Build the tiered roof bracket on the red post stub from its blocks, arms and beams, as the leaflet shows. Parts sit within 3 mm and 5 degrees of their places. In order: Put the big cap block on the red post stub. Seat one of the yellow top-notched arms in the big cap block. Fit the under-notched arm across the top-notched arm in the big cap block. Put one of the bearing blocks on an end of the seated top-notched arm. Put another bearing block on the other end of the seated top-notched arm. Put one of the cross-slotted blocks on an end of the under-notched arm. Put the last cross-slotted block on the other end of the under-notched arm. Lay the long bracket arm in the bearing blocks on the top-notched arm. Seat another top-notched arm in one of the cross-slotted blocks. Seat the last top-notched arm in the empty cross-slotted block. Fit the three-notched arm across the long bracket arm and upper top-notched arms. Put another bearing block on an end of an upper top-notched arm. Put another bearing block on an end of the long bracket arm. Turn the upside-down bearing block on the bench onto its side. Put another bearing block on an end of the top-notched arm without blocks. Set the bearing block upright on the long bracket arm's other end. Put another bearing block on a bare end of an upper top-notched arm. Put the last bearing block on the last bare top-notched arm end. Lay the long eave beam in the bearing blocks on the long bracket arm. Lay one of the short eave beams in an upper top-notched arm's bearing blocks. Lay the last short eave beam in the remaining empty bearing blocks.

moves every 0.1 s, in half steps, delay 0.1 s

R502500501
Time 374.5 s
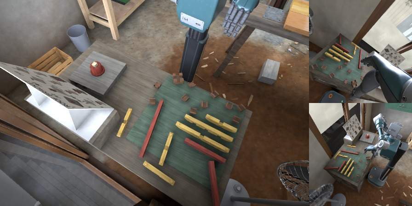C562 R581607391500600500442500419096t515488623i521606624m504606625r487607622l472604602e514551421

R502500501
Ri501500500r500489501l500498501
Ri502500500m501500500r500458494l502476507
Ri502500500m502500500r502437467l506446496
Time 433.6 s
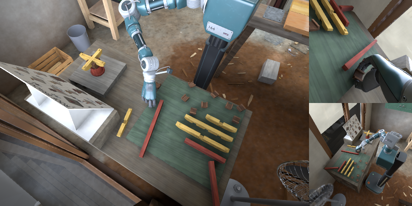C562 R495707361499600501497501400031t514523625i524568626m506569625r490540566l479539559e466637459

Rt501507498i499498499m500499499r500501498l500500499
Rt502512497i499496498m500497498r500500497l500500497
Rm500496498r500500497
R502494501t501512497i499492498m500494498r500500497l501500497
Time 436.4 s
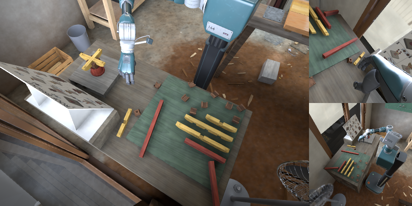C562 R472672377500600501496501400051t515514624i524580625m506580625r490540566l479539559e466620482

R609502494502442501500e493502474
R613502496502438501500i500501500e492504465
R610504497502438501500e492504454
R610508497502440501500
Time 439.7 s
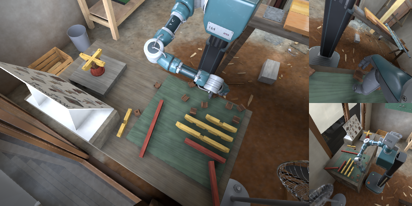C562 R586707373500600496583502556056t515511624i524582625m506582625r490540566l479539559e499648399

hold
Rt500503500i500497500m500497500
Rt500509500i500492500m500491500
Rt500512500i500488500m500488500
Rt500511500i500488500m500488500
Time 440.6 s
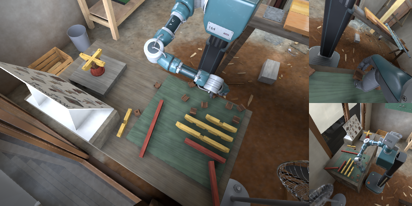C562 R586707373500600496583502556031t514522625i524568626m506569626r490540566l479539559e499648399

Rt502512497i499496499m500495498r500500497l501500497
Ri499495499r500500497l501500497
R502494501t501512497i499492498m500493498r500500497l501501497
R502472501r500500497l501500498
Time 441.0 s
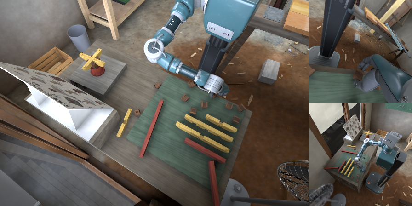C562 R586707373500600496583502556030t515524624i524569626m507568625r490540563l479539556e499648399

R499450502r500500497l500500498
R488450504500506500500r500500497l500500498e478468502
R471460508500512500500
R436464516500526500500i500494499r500501497l500501498
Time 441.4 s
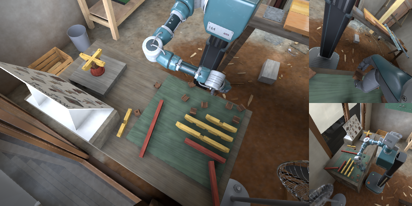C562 R584698373500600496584502554029t515523624i524568625m507568625r490540559l479540554e494642400

R405462524500538500500
R389462529502544501500
R385462532502546501500r500501499l500501499
R385464532502546501500e425464632
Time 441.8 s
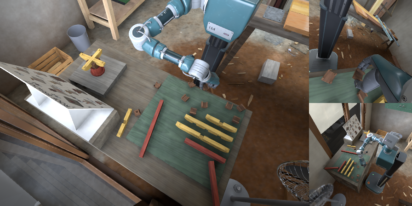C562 R563690378499600496596502528029t515523624i524568626m507568625r490541557l479541552e475637422

R385466532502546501500e436460641
R382468530502548501500r499501499e454462643
R380468529502548501500e469462644
R378470529500548500500
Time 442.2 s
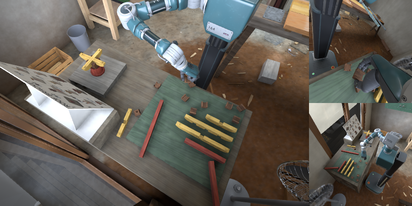C562 R537683385498600497600502493029t515523624i524568626m507568625r490542556l478541551e464628453

R376472528500546500500
R378474529502546501500
R380474529502548501500
R381474532502548501500
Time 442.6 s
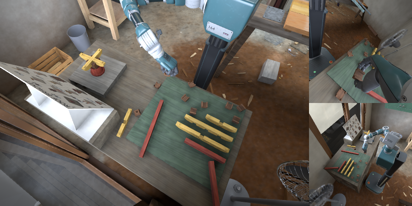C562 R510677391498600498591501459029t515523624i524568626m507568625r490542556l478541551e466622479

R380474534502548501500
R380474534500548500500
R380474534500548500500
R379474531500548500500
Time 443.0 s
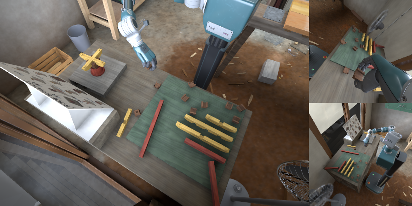C562 R483671398498600499570501429029t515523624i524568626m507568625r490542556l478541551e471618496

R380476529502548501500
R379480531502548501500
R380484536500548500500
R378482533499548502500
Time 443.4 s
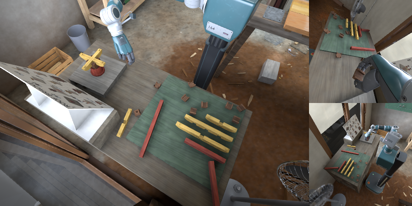C562 R457667405499600500541501409029t515523624i524568626m507568625r490542556l478541551e474616502

R377482531499550502500
R379482527500550500500
R381484526502548501500
R381486528501548503500
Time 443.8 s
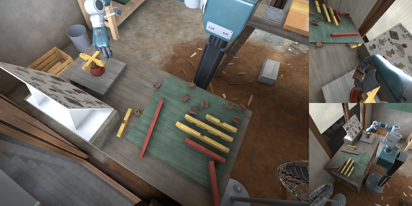C562 R426663413500600501501501400029t515523624i524568626m507568625r490542556l478541551e474616501

R379488531499548502500
R381488532499548502500
R390490525499546502500
R416498518501534503500e481494461
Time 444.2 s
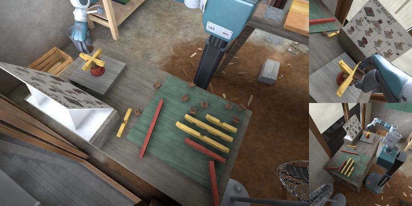C562 R403661419501600500470500405029t515523624i524568626m507568625r490542556l478541551e470618494

R447510510501522503500e485490471
R475520503501512503500
R496530500
R503524499
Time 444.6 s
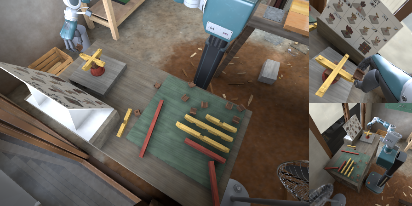C562 R392665421500600500456501410029t515523624i524568626m507568625r490542556l478541551e469617490

R504514500
hold
hold
hold
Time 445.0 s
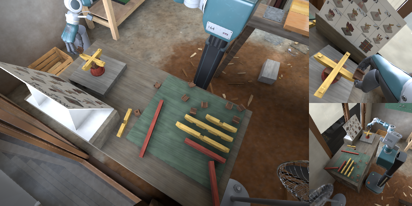C562 R392667421500600500456500410029t515523624i524568626m507568625r490542556l478541551e469617490

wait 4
R506496500
hold
hold
hold
R504504501500498500500
R506508502498496499500
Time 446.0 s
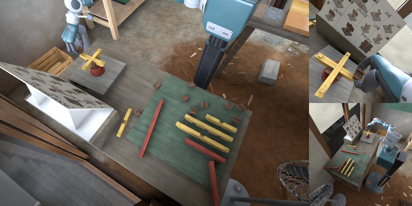C562 R393667421500600500457500410029t515523624i524568626m507568625r490542556l478541551e469617490

R506510502
R506506502
R504502500
hold
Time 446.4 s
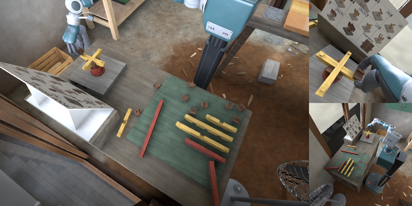C562 R393669421501600500458500409029t515523624i524568626m507568625r490542556l478541551e469618490

hold
hold
hold
R504500501501500503500
R502502501
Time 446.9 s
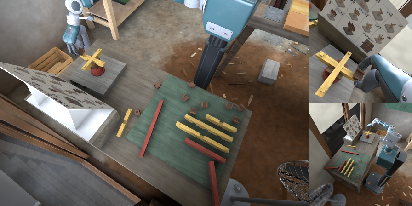C562 R393670421500600500458500409029t515523624i524568626m507568625r490542556l478541551e469618490

R502504501
R504504500
R504504500
R504506501
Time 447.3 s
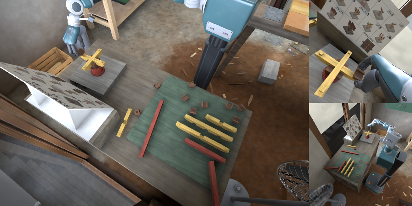C562 R393671421500600500458500409029t515523624i524568626m507568625r490542556l478541551e469618490

R504504501
Rt502513498i499493498m499494499r500501499
hold
R504498500
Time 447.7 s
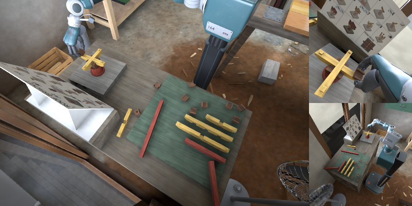C562 R393671421500600500458500409029t515523624i524568625m506567626r490543556l478541551e469618490

hold
hold
hold
Rt500506499i499497499m500497499
R504500500t500500499i500499500m500499500
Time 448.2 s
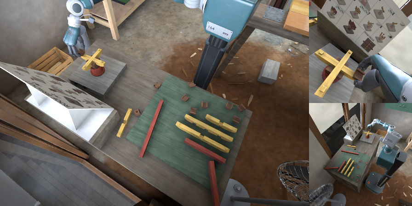C562 R393671421500600500458500409029t516523625i524568625m506567626r490543556l478541551e469618490

Rt500499500i500501500m500501500
R504496500t500499500i500502500m500502500
Rt500499500i500503500m500503500
R504490501t500498500i500503500m500503500
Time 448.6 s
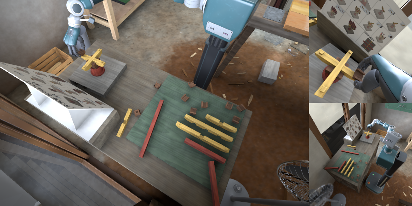C562 R393671421500600500458500409034t515521625i524570625m506569626r490543556l478541551e469618490

R504468501t500493500i500508500m500509500r500498504l500499502
R504446500t500490500i500511500m500512500r500499504l501498505
R517450494500496500500t500493500m500510499r500498507l500499504
R535468487500492500500
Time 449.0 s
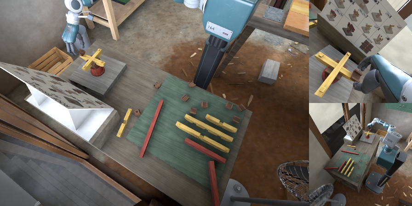C562 R394663420500600500459500409054t515512625i524581625m506581626r490541560l478540555e469617491

R568484479500484500500r500500503l500500502
R597496468500478500500r500500502
R617504461500474500500r500500502
R624510455500472500500r500500502l500500502
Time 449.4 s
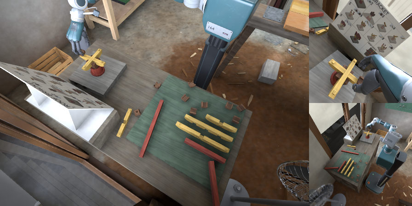C562 R412662414499600500472500404056t515511625i524582625m506583625r490541564l478540557e472616498

R626514456501470498500r500500502
R626514456501472498500
R626512456501472498500l501500501
R628512456499472497500
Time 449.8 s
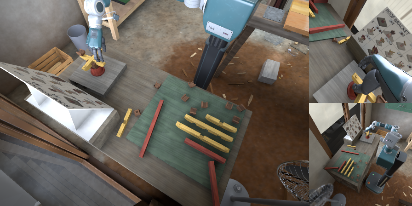C562 R435665406499600501491501400056t515511625i524582625m506583625r490541566l478540559e474616502

R628514456499470497500
R625516457500470500500l500499501
R621522456500472500500
R621524456498472499500e483506470
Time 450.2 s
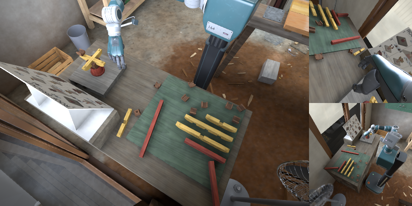C562 R461668396499600501512501401056t515511625i524582625m506583625r490541566l478539560e473617499

R621528456499472497500e481508461
R620528453501472498500e477512448
R620528453500472500500e476516440
R621528456500472500500
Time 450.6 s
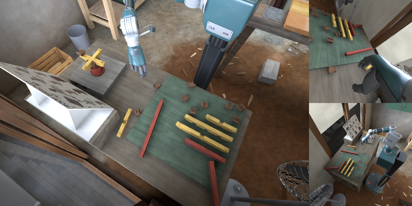C562 R487674387499600501533501405056t515511625i524582625m506583625r490541566l478539560e468620487

R622530460500472500500
R621532462500472500500
R619532462498472499500
R615530460499474497500e494528402
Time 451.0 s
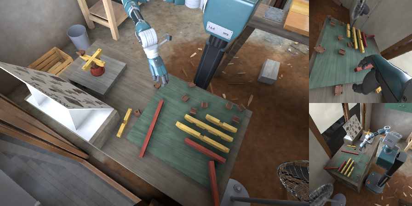C562 R515682377499600500554501416056t515511625i524582625m506583625r490541566l478539560e464626468

R618532459501474498500
R616534458500474500500
R596532466500478500500
R568530479498486499500
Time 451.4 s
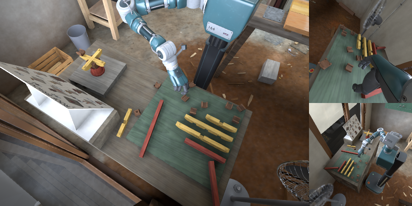C562 R536688369500600501567501426056t515511625i524582625m506583625r490541566l478539560e466633444

R537536493498494499500
R515540501
R504526501
hold
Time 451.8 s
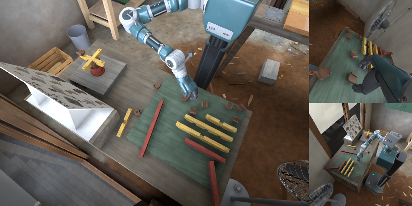C562 R543696367500600501570500429056t515511625i524582625m506583625r490541566l478539560e468638441

hold
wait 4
R500500500
hold
hold
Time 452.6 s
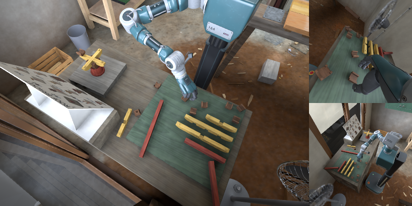C562 R543696367500600500570500429056t515511625i524582625m506583625r490541566l478539560e468638441

hold
R500522500499498502500
R498542499
R498548499
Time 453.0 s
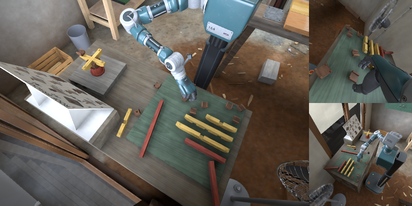C562 R542701367499600500571501430056t515511625i524582625m506583625r490541566l478539560e469640442

R500540500
R502526501
R502508501
hold
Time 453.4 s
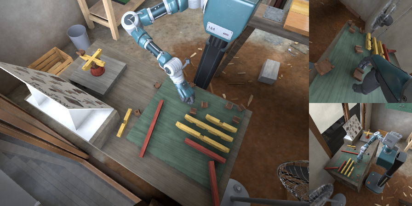C562 R542706367499600500571500430056t515511625i524582625m506583625r490541566l478539560e470643442

hold
Rt500503500i500497500m500497500
Rt500508500i500491500m500492500
Rt500512500i500488500m500488500
Rt500511500i500488500m500488500
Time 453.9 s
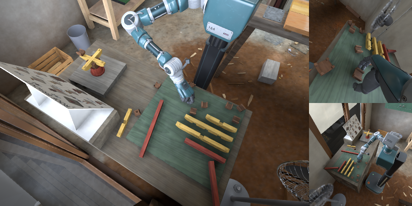C562 R542706367499600500571500430041t515518625i524574625m506575625r490541566l478539560e470643442

Rt500510500i500495500m500489500
Rt500503500i499494500m500495500
Rt500502499i499498499m500500499l501500499
Rt500507498i499496499m500498499r500500498l501501498
Rt501513496i499495498m500496498r500500497l501500497
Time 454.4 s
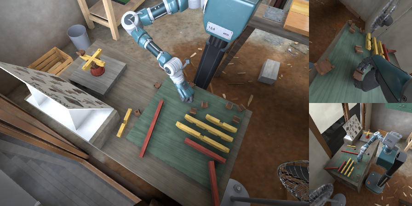C562 R542706367499600500571500430031t515522625i524568625m506569625r490541566l479539560e470643442

Rt501512497r500500497l501500497
R504496501t501512497i499493498m500494498r500500497l501500497
R502472501r500500497e494480500
R497450501i500493499r500500497l500500498e489466502
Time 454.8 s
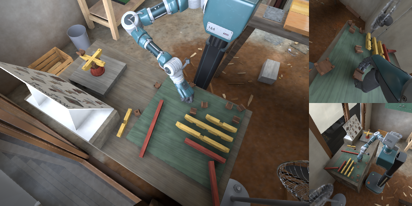C562 R542706367499600500571501430029t515524624i523568625m507569625r490540562l479539556e469642442

R488446504500504500500r500500497l500500498
R474452512500510500500
R443454521500518500500m499494498r500501497l500501498
R414452530500526500500
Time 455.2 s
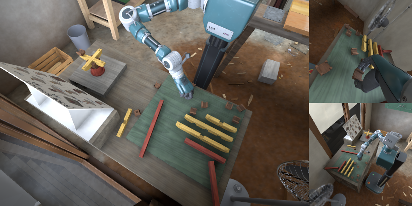C562 R537695368499600500567500426029t515524624i524568626m507569625r490540559l479539553e466635449

R397452536500532500500
R392452536500534500500r500501498l500501499
R390454536502534501500
R390456536502534501500
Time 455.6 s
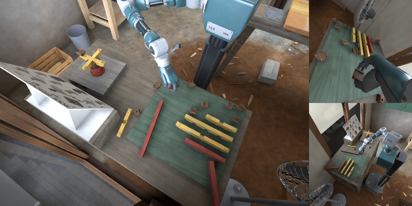C562 R514684376500600500548500412029t515524624i524568626m506569625r490542557l478541552e465626471

R390454537502534501500t501512498r499501499l500501499
R392454538500534500500
R392456538500534500500
R388460537502534501500
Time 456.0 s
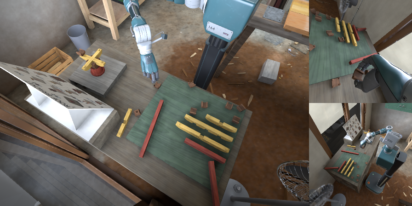C562 R490675384500600500524500403029t515524624i524568625m506569625r490542556l478542551e469620489

R386464536502534501500
R385468538500536500500
R385468540499536502500
R386468540499536502500
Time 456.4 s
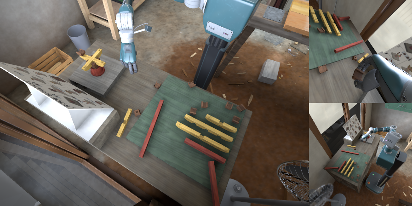C562 R464667392501600500498500400029t515524624i524568625m506569625r490542556l478542551e472617498

R386470540502536501500
R386476540502536501500
R390480537499534502500
R397484534499532502500
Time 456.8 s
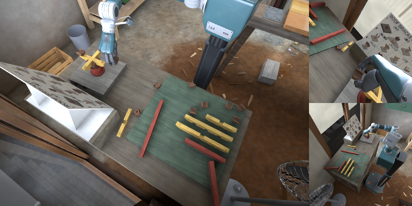C562 R439662401501600500472501404029t515524624i524568625m506569625r490542556l478542551e474616501

R422496526501526503500
R451508516501518503500
R480522507
R497532503
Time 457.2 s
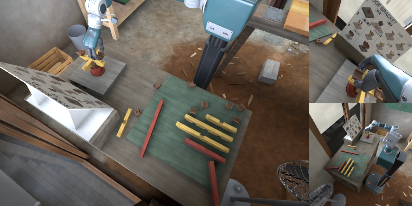C562 R424662406500600500456500410029t515524624i524568625m506569625r490542556l478542551e473616500

R501528503500500500500
R502514501
R504504500
hold
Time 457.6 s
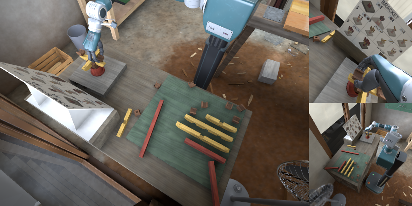C562 R423667406500600500456500410029t515524624i524568625m506569625r490542556l478542551e473617500

hold
hold
hold
R506500500498506499500
R510504502498510499500
